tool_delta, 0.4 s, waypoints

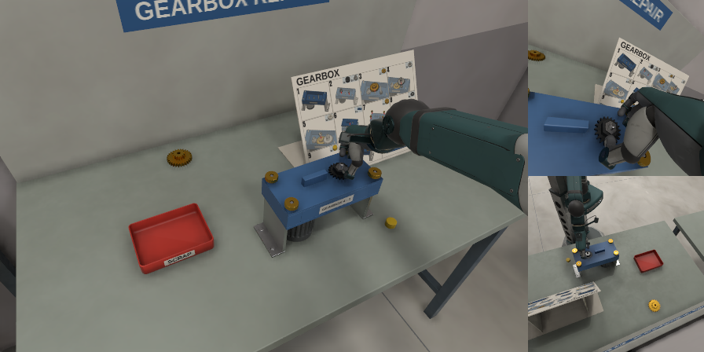R 192 525 593, -21 98 1, 4 0 100, 28, tips 16 17 107, 16 76 108, 6 44 74. Base. Camera 699, 2 69 73, 100 -3 0

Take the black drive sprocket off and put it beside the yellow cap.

R498500518500500500501t500500500i500500500m500500499 B500500500
